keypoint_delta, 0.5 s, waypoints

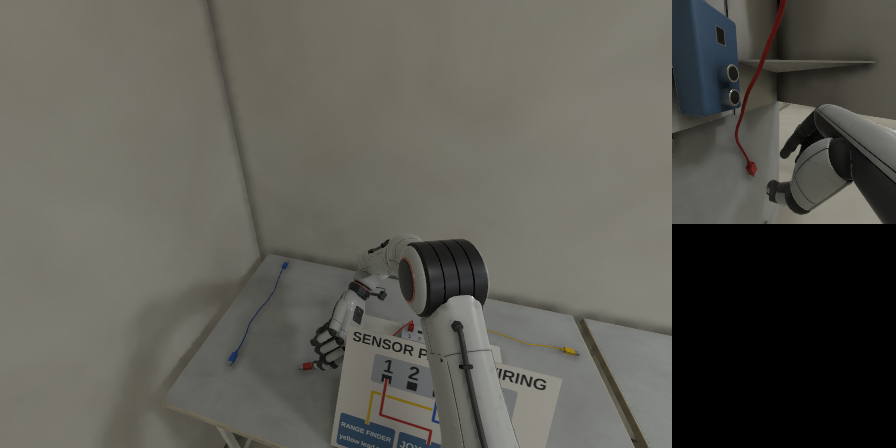R -52 738 426, -76 65 -11, 13 -1 -99, 25, tips 22 34 176, 21 99 178, 9 62 106, -14 57 94, -31 56 84. Base. Camera 815, 0 58 81, 100 0 0

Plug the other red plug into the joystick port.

R496514499501500495500501505t500503500i500495500m500500500r500500499l500500500 B500500500
